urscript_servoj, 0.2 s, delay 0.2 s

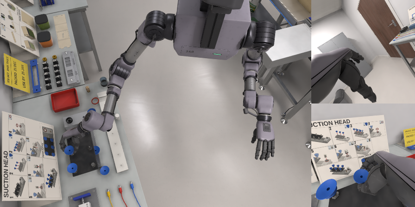R joints 1 32 87 -14 -66 124, 493 -597 122, 61 -10 -79, -19 -98 -2, 34, tips 9 22 124, 23 72 125, 5 69 124, -12 43 56, -28 40 51. L joints -30 12 134 -2 -37 14, 399 300 182, 50 0 -87, -87 0 -50, 96, tips 15 12 123, 26 -105 124, 5 -106 125, -16 -106 122, -40 -102 103. Torso joints 578. Base. Camera 858 -135 1306, -50 -5 -87, -12 99 1
servoj([0.0158, 0.5545, 1.5170, -0.2522, -1.1488, 2.1681]) # right
rq_move(165) # right
set_thumb([0.009, 0.022, 0.124]) # right
set_index([0.023, 0.072, 0.125]) # right
set_middle([0.005, 0.069, 0.124]) # right
set_ring([-0.012, 0.043, 0.056]) # right
set_little([-0.028, 0.040, 0.051]) # right
servoj([-0.5164, 0.2091, 2.3338, -0.0394, -0.6490, 0.2420]) # left
rq_move(0) # left
set_thumb([0.015, 0.012, 0.123]) # left
set_index([0.026, -0.105, 0.124]) # left
set_middle([0.005, -0.106, 0.125]) # left
set_ring([-0.016, -0.106, 0.122]) # left
set_little([-0.040, -0.102, 0.103]) # left
set_torso([0.578])
set_base([0.000, 0.000, 0.0000])

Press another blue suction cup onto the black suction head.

servoj([0.0200, 0.5561, 1.5221, -0.2457, -1.1588, 2.1622]) # right
rq_move(205) # right
set_thumb([0.013, 0.050, 0.116]) # right
set_index([0.023, 0.060, 0.122]) # right
set_middle([0.005, 0.056, 0.120]) # right
set_little([-0.027, 0.039, 0.051]) # right
servoj([-0.5153, 0.2099, 2.3347, -0.0391, -0.6509, 0.2426]) # left
set_base([0.000, 0.000, 0.0001])
